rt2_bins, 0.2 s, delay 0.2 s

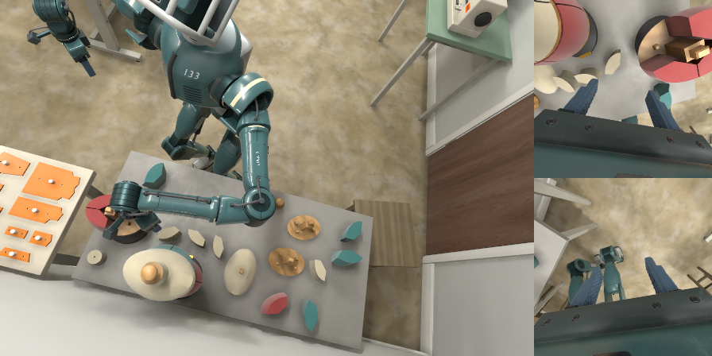R 280 -309 994, 0 0 -100, -16 -99 0, 68. L 467 238 980, 0 0 -100, -10 -100 0, 77. Base. Camera 441 520 1835, -35 -14 -93, -68 72 15

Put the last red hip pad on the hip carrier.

0 128 128 128 128 128 128 97 106 165 121 128 128 184 77 128 128 128
